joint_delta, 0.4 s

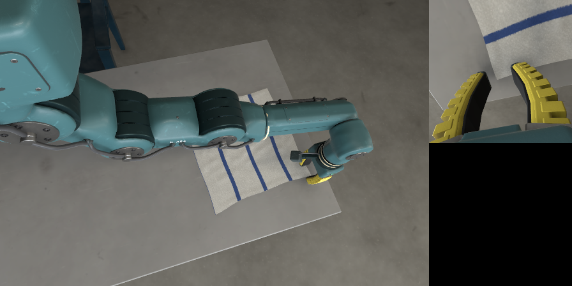R joints 6 32 35 14 0 -82 -6, 516 -113 29, 0 0 -100, 0 100 0, 33. Torso joints 259. Camera 121 -228 817, 19 31 -93, 95 -30 10

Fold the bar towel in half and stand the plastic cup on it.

R497513472496495521506499
